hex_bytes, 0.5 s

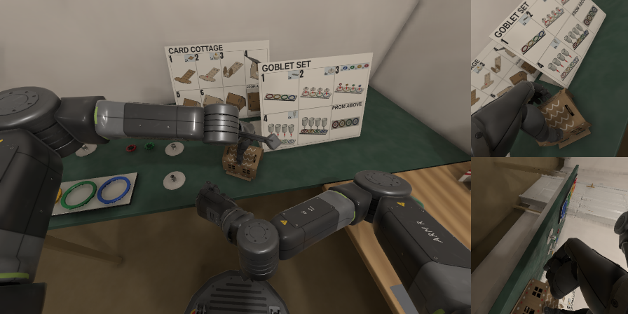R -55 425 226, 7 50 86, -100 5 6, 0, tips 21 44 80, 17 48 125, 6 43 74, -10 40 66, -22 39 59. L 26 388 352, 2 100 7, -36 8 -93, 71, tips 15 -4 124, 21 -90 126, 3 -90 126, -13 -90 122, -27 -92 108. Base. Head 3 40. Camera 473, -1 77 64, 100 1 0

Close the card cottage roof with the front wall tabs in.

8007FB7FE800800800FFF8008008008008008008008008008008008008008008007B887785C72D80079B41880080080080180E80080C80A7FC800800800800800800800800800800800
